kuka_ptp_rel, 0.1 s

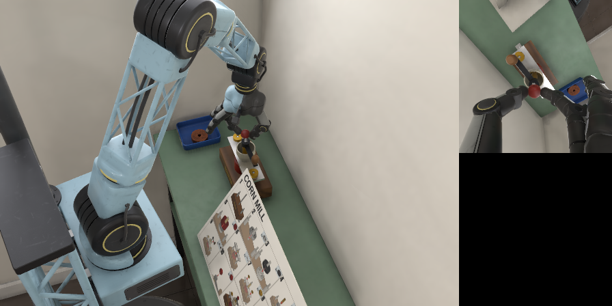R joints -1 20 26 125 -14 37 -94, 527 204 220, 0 1 -100, -65 76 1, 21, tips 0 -26 176, 30 99 175, 0 19 177, -30 109 170. Torso joints 543. Camera -53 -772 1482, 30 56 -77, 88 -48 -1

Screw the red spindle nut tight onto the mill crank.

GRIP(7.0)
